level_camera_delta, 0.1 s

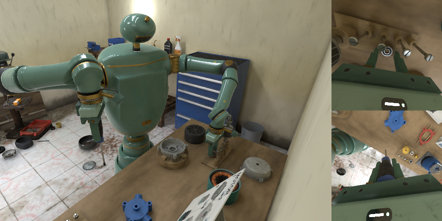R -214 364 518, 0 100 0, 10 0 -100, 29. L 245 637 770, 0 100 0, -62 0 -79, 42. Base. Camera 676, 1 47 88, 100 -1 0

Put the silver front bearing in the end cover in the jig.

R500500500500500500490 L500509499499500500500
